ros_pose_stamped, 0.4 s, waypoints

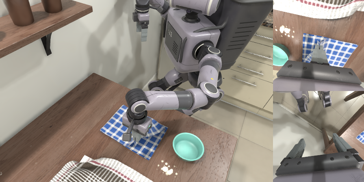R 341 18 978, 0 0 -100, 0 100 0, 94. L 483 542 836, -3 0 -100, 72 -70 -2, 2. Camera 588 935 1486, -17 -69 -70, -97 22 2
right_pose: {position: {x: 0.3408, y: 0.0181, z: 0.9780}, orientation: {x: 0.000, y: 1.000, z: 0.000, w: 0.000}}
right_gripper: {position: 0.0940}
left_pose: {position: {x: 0.4827, y: 0.5418, z: 0.8361}, orientation: {x: -0.922, y: -0.388, z: 0.012, w: 0.005}}
left_gripper: {position: 0.0022}

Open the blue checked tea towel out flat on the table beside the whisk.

right_pose: {position: {x: 0.3406, y: 0.0180, z: 0.9779}, orientation: {x: 0.000, y: 1.000, z: 0.001, w: 0.000}}
left_pose: {position: {x: 0.4866, y: 0.5384, z: 0.8430}, orientation: {x: -0.921, y: -0.388, z: 0.012, w: 0.005}}
left_gripper: {position: 0.0030}
